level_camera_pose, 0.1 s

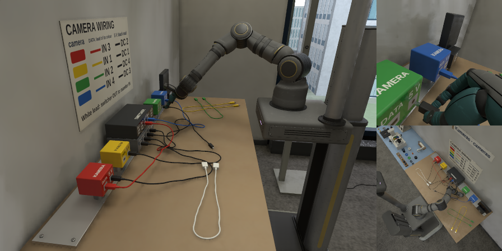R -101 428 1194, -53 84 10, 7 -7 99, 1, tips 15 30 105, 13 50 105, 5 38 53. Base. Camera 495, 0 41 91, 100 -1 0
R475607548447584510507493599001t500500500i500500500m500500500 B500500500

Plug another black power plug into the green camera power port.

R474607549447584510508493599001t500511496i502489496
